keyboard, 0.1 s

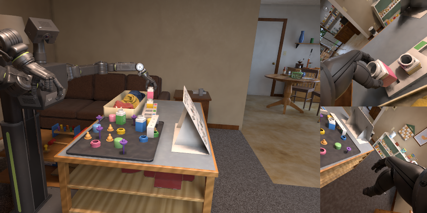R -375 188 730, 0 100 0, 98 0 18, 56, tips 13 5 105, 20 74 105, 5 74 105, -9 34 55, -18 33 50. L -61 364 1766, -1 100 -1, -100 -1 2, 45, tips 12 -9 104, 20 -67 105, 5 -67 105, -8 -35 47, -18 -35 42. Base. Camera 521, 1 27 96, 100 -4 0

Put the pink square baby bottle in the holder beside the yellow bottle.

L> f7 w1 x15
